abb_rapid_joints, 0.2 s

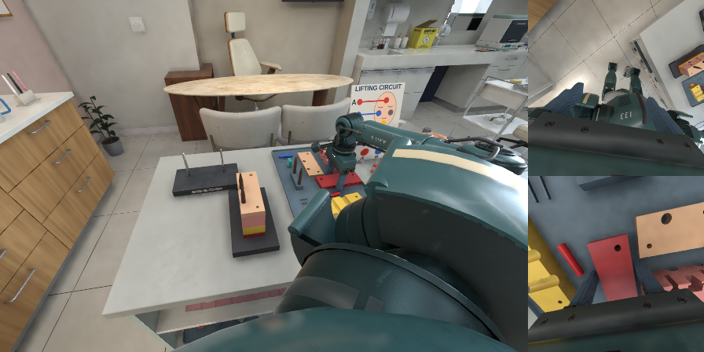R joints 120 114 -125 87 -101 83 -72, 228 -650 898, 0 0 -100, 76 -65 0, 65. L joints 152 33 -90 94 -32 115 -105, 257 131 1387, 0 0 -100, 0 -100 0, 110. Torso joints 439. Base. Head -52 40. Camera 82 -67 1376, 47 -60 -64, -79 -62 0
T_ROB_R: MoveAbsJ [120.4,113.7,-125.1,86.9,-101.4,82.7,-72.1], vmax, fine, tool0;
T_ROB_R: g_MoveTo 64.8;
T_ROB_L: MoveAbsJ [151.6,33.4,-90.1,94.1,-31.9,115.4,-105.0], vmax, fine, tool0;
T_ROB_L: g_MoveTo 110.0;
Set_torso [438.6];
Set_base [0.0,0.0,0.0];
Set_head [-51.9,39.9];

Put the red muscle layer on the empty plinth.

T_ROB_R: MoveAbsJ [120.3,113.7,-125.5,86.8,-101.3,82.2,-72.1], vmax, fine, tool0;
Set_base [0.0,0.1,0.0];
